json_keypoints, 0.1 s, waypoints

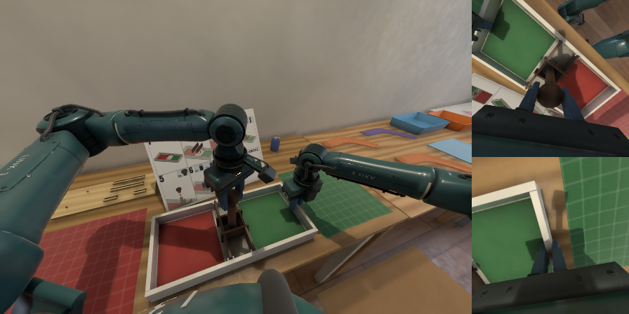R 476 -118 36, 0 0 -100, 50 -87 0, 10. L 361 78 166, 0 0 -100, -82 58 0, 42. Base. Camera 113 17 500, 78 16 -61, 20 -98 0
{"right": {"points": [476.1, -118.1, 156.1, 468.7, -105.2, 36.1, 483.7, -131.0, 36.1]}, "left": {"points": [361.8, 78.2, 286.3, 336.2, 95.5, 166.2, 386.8, 59.7, 166.3]}, "base": [0.0, 0.0, 0.000]}

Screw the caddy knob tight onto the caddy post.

{"right": {"points": [476.1, -118.5, 156.1, 471.2, -109.5, 36.1, 481.0, -127.0, 36.1]}, "left": {"points": [362.1, 79.9, 284.5, 350.3, 102.6, 164.4, 374.8, 56.7, 164.6]}, "base": [0.5, 0.2, 0.000]}
